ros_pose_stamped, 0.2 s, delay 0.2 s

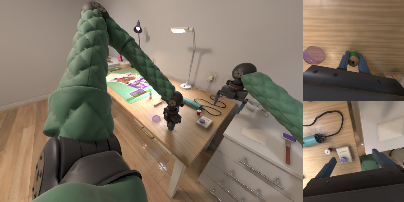R 772 135 154, 0 0 -100, 0 -100 0, 110. L 499 322 30, 0 0 -100, -26 -97 0, 26. Camera 121 70 523, 55 62 -56, 75 -66 -1
right_pose: {position: {x: 0.7719, y: 0.1354, z: 0.1543}, orientation: {x: 1.000, y: 0.000, z: -0.001, w: 0.001}}
right_gripper: {position: 0.1100}
left_pose: {position: {x: 0.4994, y: 0.3218, z: 0.0298}, orientation: {x: 0.992, y: -0.130, z: -0.002, w: 0.001}}
left_gripper: {position: 0.0264}

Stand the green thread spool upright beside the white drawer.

right_pose: {position: {x: 0.7709, y: 0.1340, z: 0.1554}, orientation: {x: 1.000, y: 0.000, z: -0.001, w: 0.001}}
left_pose: {position: {x: 0.4988, y: 0.3212, z: 0.0185}, orientation: {x: 0.992, y: -0.130, z: 0.000, w: 0.001}}
left_gripper: {position: 0.0000}
